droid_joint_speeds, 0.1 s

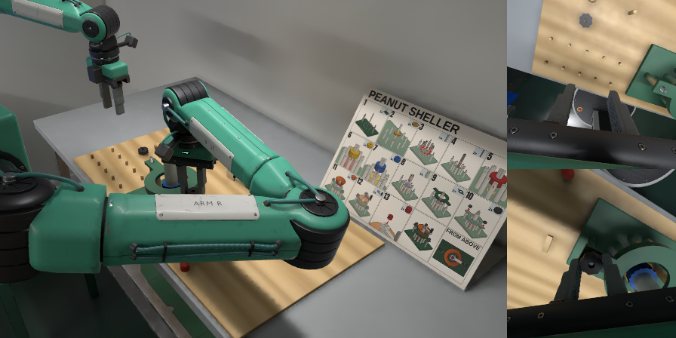R joints 77 38 -76 121 -96 100 52, 473 -127 127, 0 0 -100, -47 88 0, 29. L joints 119 46 -114 115 107 -79 63, 515 211 201, 0 0 -100, 0 -100 0, 44. Torso joints 629. Camera -71 -777 723, 63 55 -54, 66 -75 1

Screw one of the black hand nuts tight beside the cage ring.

[0.00, 0.00, 0.00, 0.00, 0.00, 0.00, 0.00, 0.62, 0.00, 0.00, 0.00, 0.00, 0.00, 0.00, 0.00, 0.60, 0.000]
